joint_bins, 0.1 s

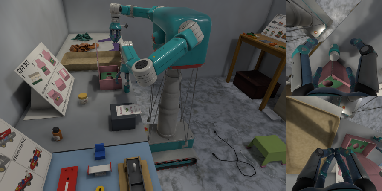R joints 62 71 -46 125 94 -88 3, 390 -241 975, 8 19 -98, 44 87 20, 5, tips 0 -9 123, 9 0 123, 0 9 123, -9 0 124. L joints 58 41 -64 120 68 -96 -5, 348 137 829, 0 0 -100, 0 100 0, 103, tips 0 59 123, 59 0 123, 0 -58 123, -58 0 123. Torso joints 417. Base. Camera 446 1130 1365, -17 -83 -54, -98 18 3

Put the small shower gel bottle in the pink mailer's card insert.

128 128 128 128 128 128 128 10 128 128 128 128 128 128 128 128 128 128 128 128 128 128 128 128 128 128 128 179 128 127 128 125 128 128 128 131 128 131 128 128 128 128 128 128
